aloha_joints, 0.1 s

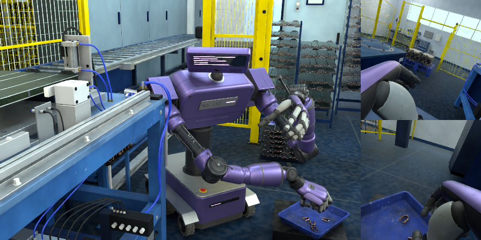R joints 77 -15 -90 65 -150 40 -124, 635 467 189, -18 32 -93, 74 67 9, 26, tips 29 46 196, 29 119 198, 11 76 130, -17 71 115, -37 69 104. L joints 74 13 -22 129 47 -85 73, 754 -22 818, 1 -85 -52, -98 8 -16, 168, tips 26 18 216, 37 -182 218, 7 -183 219, -22 -184 213, -49 -181 180. Torso joints 11. Camera 2007 -1178 1356, -85 44 -29, 46 89 0
[1.295, 0.235, -0.383, 2.258, 0.822, -1.483, 1.280, 1.00, 0.026, 0.018, 0.216, 0.037, -0.182, 0.218, 0.007, -0.183, 0.219, -0.022, -0.184, 0.213, -0.049, -0.181, 0.180, 1.352, -0.255, -1.577, 1.132, -2.615, 0.690, -2.156, 0.15, 0.029, 0.046, 0.196, 0.029, 0.119, 0.198, 0.011, 0.076, 0.130, -0.017, 0.071, 0.115, -0.037, 0.069, 0.104, 0.011]

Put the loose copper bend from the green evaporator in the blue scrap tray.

[1.297, 0.235, -0.383, 2.257, 0.822, -1.485, 1.280, 1.00, 0.026, 0.018, 0.216, 0.037, -0.182, 0.218, 0.007, -0.183, 0.219, -0.022, -0.184, 0.213, -0.049, -0.181, 0.180, 1.387, -0.226, -1.540, 1.187, -2.495, 0.681, -2.201, 0.15, 0.028, 0.045, 0.196, 0.028, 0.119, 0.198, 0.011, 0.076, 0.130, -0.017, 0.070, 0.115, -0.037, 0.069, 0.104, 0.011]
